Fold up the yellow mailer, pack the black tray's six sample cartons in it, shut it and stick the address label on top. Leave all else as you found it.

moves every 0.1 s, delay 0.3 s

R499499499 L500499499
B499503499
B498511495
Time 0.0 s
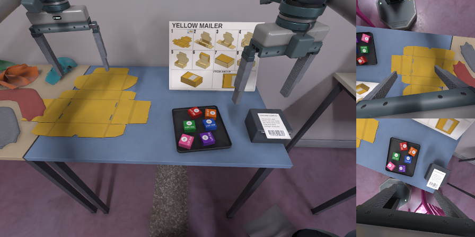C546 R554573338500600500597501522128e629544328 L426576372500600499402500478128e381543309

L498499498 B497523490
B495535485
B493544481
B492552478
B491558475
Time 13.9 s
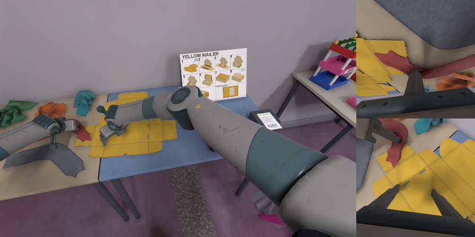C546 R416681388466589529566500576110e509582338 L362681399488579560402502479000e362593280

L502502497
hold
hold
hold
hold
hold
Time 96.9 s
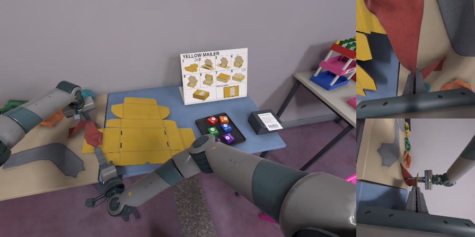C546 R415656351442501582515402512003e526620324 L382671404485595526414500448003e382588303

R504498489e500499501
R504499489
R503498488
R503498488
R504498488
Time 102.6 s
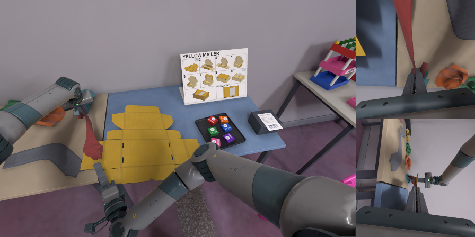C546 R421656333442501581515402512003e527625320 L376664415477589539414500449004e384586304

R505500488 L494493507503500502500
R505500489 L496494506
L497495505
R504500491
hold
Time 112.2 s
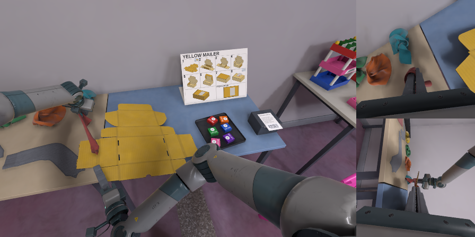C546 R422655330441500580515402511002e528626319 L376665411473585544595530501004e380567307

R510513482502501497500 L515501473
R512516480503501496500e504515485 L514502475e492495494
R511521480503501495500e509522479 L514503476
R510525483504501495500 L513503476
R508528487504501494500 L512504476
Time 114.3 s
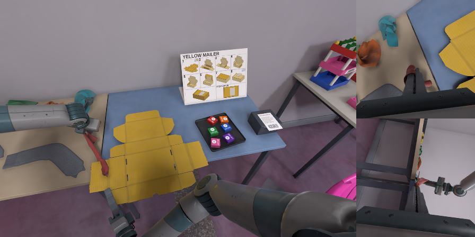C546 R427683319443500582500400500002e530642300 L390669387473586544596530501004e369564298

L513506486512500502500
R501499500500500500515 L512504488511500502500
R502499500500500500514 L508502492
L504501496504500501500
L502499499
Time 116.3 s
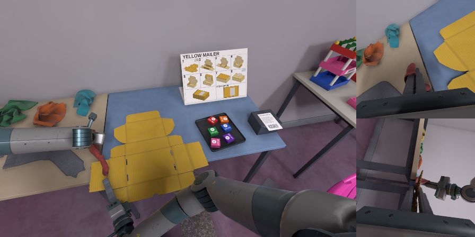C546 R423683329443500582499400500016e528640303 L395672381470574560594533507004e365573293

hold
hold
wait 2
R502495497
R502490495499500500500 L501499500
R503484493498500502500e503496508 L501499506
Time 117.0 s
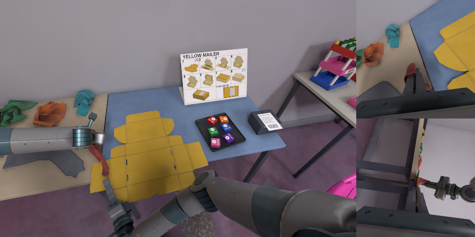C546 R423683329443500582500400499003e527640303 L395672381470574560594533507004e365573293

R503481492498500504500 L501500514
R503481492498500506500 L501500522501500500500
R502484493498499506500 L500501527
R501489496499500505500 L500501529502500501500
R501494498 L500500530
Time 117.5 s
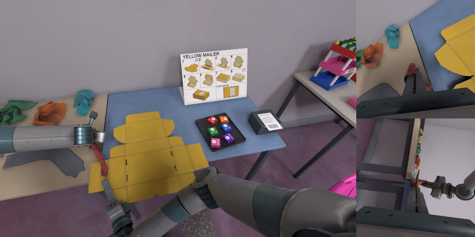C546 R423678327443501582502400502003e529639305 L395672384470574560594533507004e366573294

L500500531
L500501530502500500500
L500501527
L499500522
L500498514
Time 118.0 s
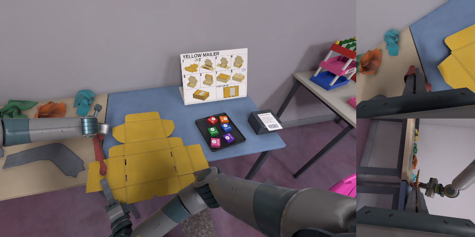C546 R423674326443498582508400503003e530639305 L395674398469573561594533508004e374575301

hold
hold
hold
L499497502
L499498504
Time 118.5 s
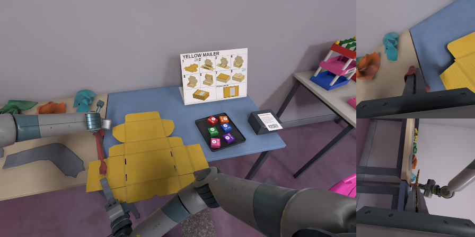C546 R423674326443498582508400503003e529639305 L395674404469572562594533508004e378576303

L499498506501501501500
L499497507
L498496508e507498506
L498496508
L497496508
L497496509
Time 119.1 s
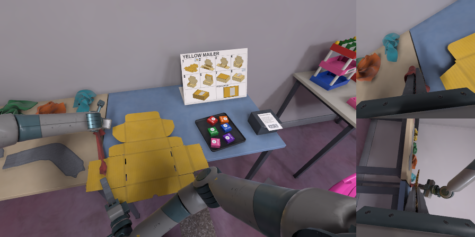C546 R423674326443498582508400503003e529639305 L395674406469572562594533509004e379577304

L497496509
L497496510
L497496510
L497495510501501500500
L496495510
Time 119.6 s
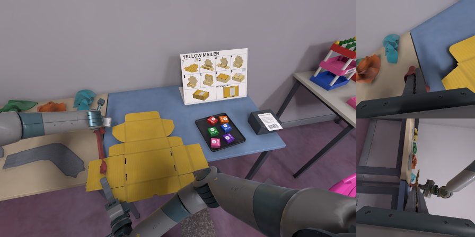C546 R423674327443498582508400503003e529638305 L394675408469572562594533509004e381577306

L496496510
L496496510500501501500
L496496511
L496495511
L496495512
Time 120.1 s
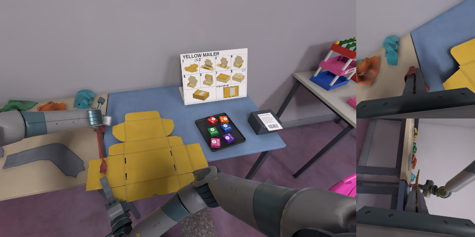C546 R423674327443497582508400502003e529638305 L394675411469571563594533509004e382577306

L495495512501502501500
L495495512
L494495512
L494494513
L494494513
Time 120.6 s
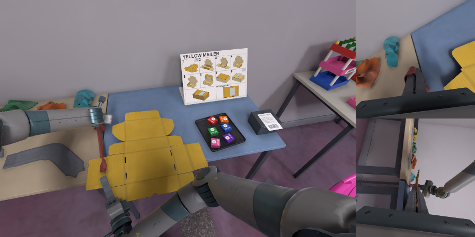C546 R423674328444497582508400502003e529638305 L393675413468571563594533510004e384578307

L494494513
L494494513
L494494513500502501500
L494493514
L493493514
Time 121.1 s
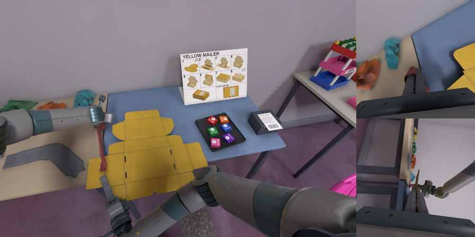C546 R423674329444497582508400502003e529638306 L392675416468570564594533510004e386579308

L492493515500502500500
L492493515
L492493515
L492492516
L492492516
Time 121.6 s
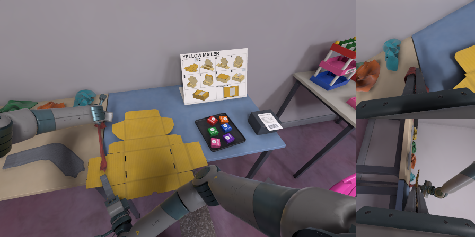C546 R422673329444496582508400501003e529638306 L392675419468569564594533511004e388580309

R506505481497499499500 L492492517500503501500
R506505480 L492493516
R506505479 L491493516
L490492516
L490492516499503501500
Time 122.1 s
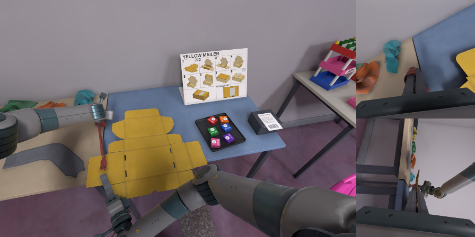C546 R422673330443496582508400501003e529637307 L392675422468569565594533512004e390581311

L491493515
L494494513
L493493513
L493494511
hold
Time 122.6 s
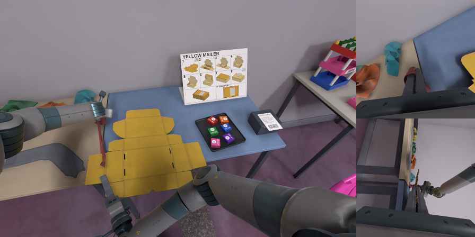C546 R423673329443496582508400502002e529638306 L390674425468568566594533512004e393582312

hold
L494493507
hold
L494492507
L494487505
L495479503
L496471501
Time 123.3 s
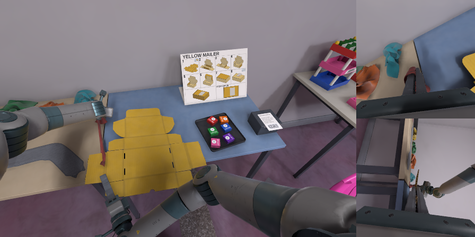C546 R422673330443496582508400501003e529637306 L390674427468568566594533512004e394582312

L496464500
L497459499
L497456498
L498454496
L498454494e486466497
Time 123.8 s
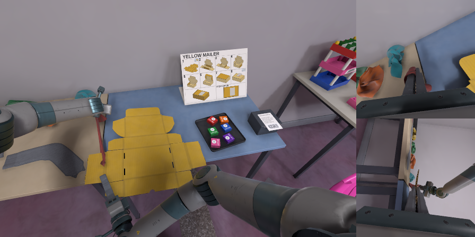C546 R422673329443495582509400500003e529637306 L391666424468568566594533512004e389577311

L499455491
L501456490
L501459489
L501461490
L500465492
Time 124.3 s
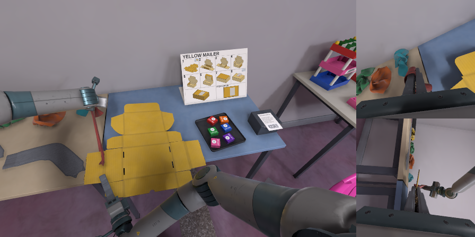C546 R422672329443493582510400498005e529638306 L392651419468568566594533512004e381565308

L501469494
L499476498
hold
L497487505
hold
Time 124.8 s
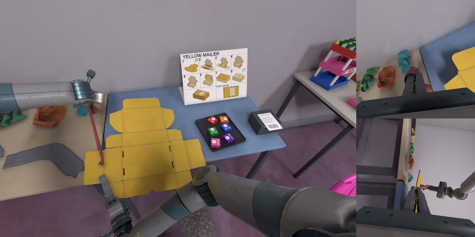C546 R422672328443493582510401498008e529638306 L395639412469568566594532511004e374555304

hold
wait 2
L499495501
L502504496
L506519487
L508531479
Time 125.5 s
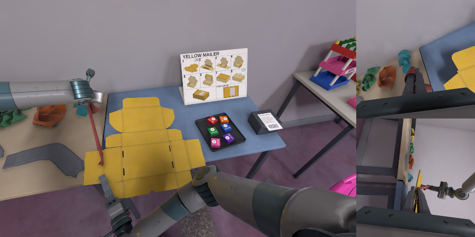C546 R422672328443493582510401498009e529638306 L395639412468568566594532511004e374555303

L510541472
L511545467
L512545464
R502503497 L512542461e498526494
R501506498499500498500 L513537460
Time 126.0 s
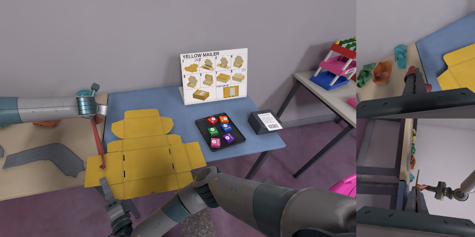C546 R423674326443496582509400501003e529639305 L399654402469569566594533510004e373564302

R501510499500500497500 L513532460
R501513499502501496500 L511525467
R501514499502501495500 L508517475
R501515499502500495500e494501494 L505509485
R501514499502500495500e495500496
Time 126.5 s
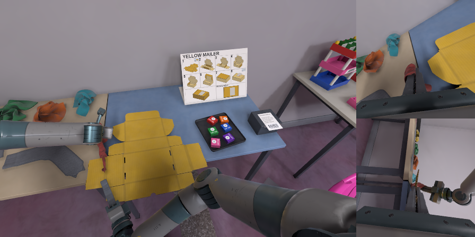C546 R423677325443499582505400502003e529639304 L404670386469569566594534509004e371574298

R501509499
hold
R501501499499500499500
hold
hold
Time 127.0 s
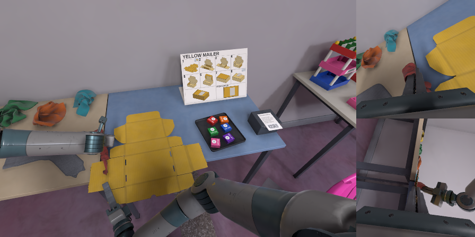C546 R423682325443500582500400499003e528640302 L405673382469569566594534509004e370576297

hold
R502500500 L502499500 B500501500
R504500500 L504499500 B500502500
R506500500 L505499500 B500504500
R508500501 L507499501 B500506500
R509501501 L509498501 B500507500
R510500502 L510498501 B500509500
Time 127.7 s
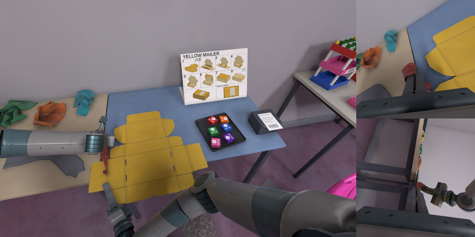C546 R424683325443500582500400500003e528640302 L405673382469569566594534509004e371576298

R512500502 L513498502 B500510500
R514500502 L514499502 B500511500
R516500503 L516500503 B500513500
R517500503 L517499503 B500514500
R518500503e514497509 L517499503 B500514500
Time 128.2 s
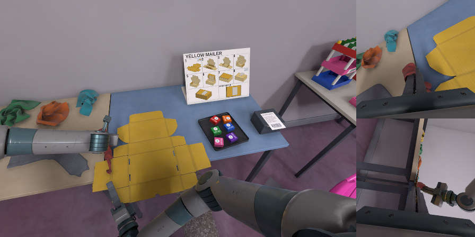C546 R429683326443500582499400500003e532640304 L410673384469569566594533509004e374577300

R519500503e514497510 L518499503 B500515500
R520500503e515497510 L520499503 B500516500
R520501504 L521499503 B500516500
R520500504 L521498503 B500516500
R521500504 L520498504 B500516500
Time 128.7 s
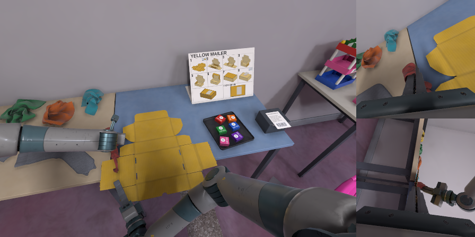C546 R435683328443500582499400500003e538640307 L416673385469569565594534509004e378578303

R521500504 L520498504 B500516500
R520500504 L520499504 B500516500
R520500503 L520499503 B500516500
R519500503e514496508 L519499503 B500515500
R518500503e513495508 L518499502 B500514500
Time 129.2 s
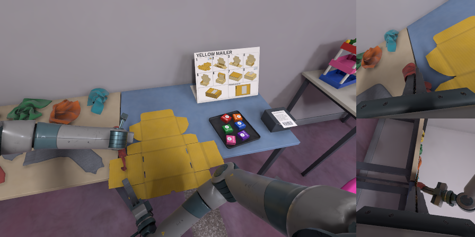C546 R445683330443500582499400500003e546639310 L426673387469569565594533509004e385580308

R517500503 L517499502 B500513499
R516501503 L515499502 B500512499
R515500503 L514499502 B500511500
R513500502 L512499502 B500510500
R511500502 L511499502 B500508500
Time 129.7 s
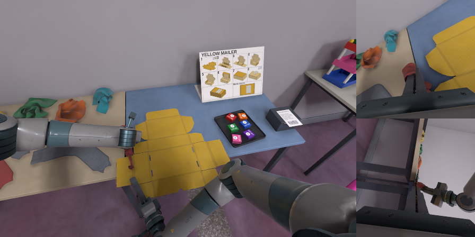C546 R452683332443500582499400500003e552638313 L434673389469569566594534509004e391582311

R510500501 L509499501 B500506500
R508500501 L507498501 B500505500
R506500501 L506498500 B500504500
R504501500
hold
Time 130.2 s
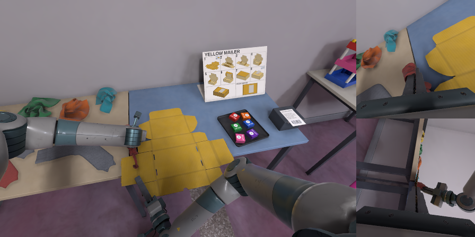C546 R457683332443500582499400500003e556637314 L438673390469569565594534509004e394583312

hold
hold
hold
R500499499500500500514
R500499499500500500512
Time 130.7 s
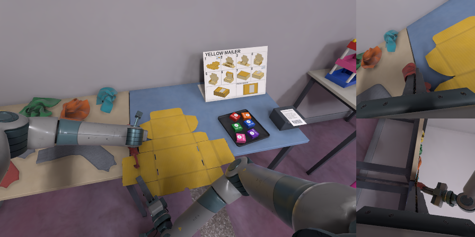C546 R457683333443500582500400499003e557637314 L438673390469569566594534509004e394583313

hold
R498499501500503500500
R494499503500508500500
R490499504499512500500
R489499504499514500500
